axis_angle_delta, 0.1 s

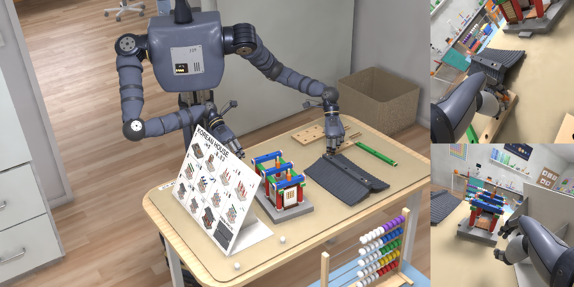R 328 170 119, 26 40 -88, 92 17 35, 31, tips 15 24 124, 24 70 126, 6 70 126, -10 40 66, -21 39 60. L 230 548 40, 0 -1 -100, -100 2 0, 9, tips 15 -35 124, 24 -60 126, 6 -58 125, -10 -40 61, -21 -40 55. Base. Camera 1990 133 1263, -84 -3 -55, 3 100 -9

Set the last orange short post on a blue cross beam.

right position: 0.0 0.0 0.0; gripper: 3.2; thumb: 0.0 0.0 0.0; index: 0.0 0.0 0.0; middle: 0.0 0.0 0.0; ring: 0.0 0.0 0.0; little: 0.0 0.0 0.0
left position: 0.0 0.0 0.4; gripper: 0.0; thumb: 0.1 -0.5 -0.1; index: 0.0 0.3 -0.1; middle: 0.0 0.2 -0.1; ring: 0.0 0.0 -0.1; little: 0.0 0.0 -0.1
base: 0.0 0.0 0.0
